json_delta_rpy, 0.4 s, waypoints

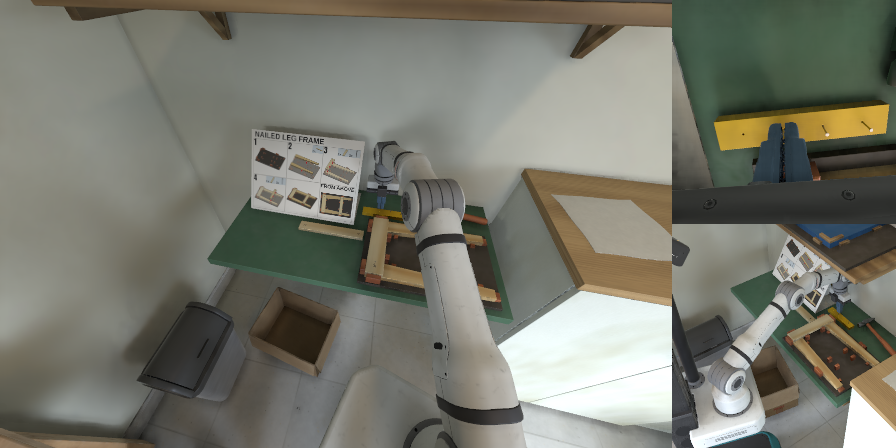R 688 376 867, 3 -5 -100, 28 -96 5, 2. Base. Head 29 47. Camera -7 189 1508, 60 33 -73, 49 -87 0

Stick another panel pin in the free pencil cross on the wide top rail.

{"arm": {"position": {"x": -0.3, "y": 1.0, "z": 1.7}, "rotation": {"roll": 0.0, "pitch": 0.1, "yaw": 0.0}, "grip": 0.00}, "head": {"pan": 0.1, "tilt": 0.0}}
